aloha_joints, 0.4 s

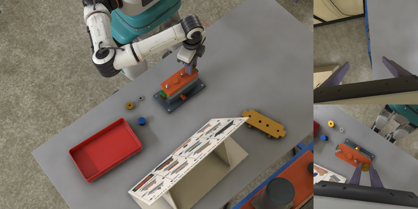R joints 106 31 -84 97 -74 102 -132, 438 -117 1043, 0 0 -100, -35 94 0, 27. L joints -35 134 26 72 129 -86 4, 493 453 1059, 0 0 -100, 0 -100 0, 128. Torso joints 328. Base. Camera 1082 -727 2562, -36 24 -90, 65 76 -6
[-0.611, 2.345, 0.451, 1.251, 2.249, -1.503, 0.065, 1.00, 1.855, 0.536, -1.463, 1.692, -1.290, 1.789, -2.296, 0.21, 0.328, 0.000, 0.000, 0.000]

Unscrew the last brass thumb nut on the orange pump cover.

[-0.613, 2.343, 0.449, 1.257, 2.246, -1.495, 0.069, 1.00, 1.828, 0.539, -1.437, 1.699, -1.311, 1.803, -2.673, 0.01, 0.331, 0.000, 0.000, 0.000]
